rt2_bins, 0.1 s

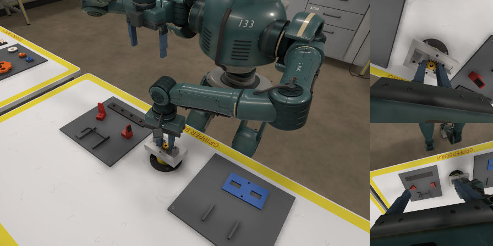R 313 -162 1109, 0 0 -100, 0 100 0, 110. L 429 -4 874, 0 0 -100, 26 -96 0, 26. Base. Camera 825 345 1459, -60 -42 -68, -59 80 3

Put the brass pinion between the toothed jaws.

0 128 128 128 128 128 128 0 128 127 130 128 128 128 255 128 128 128
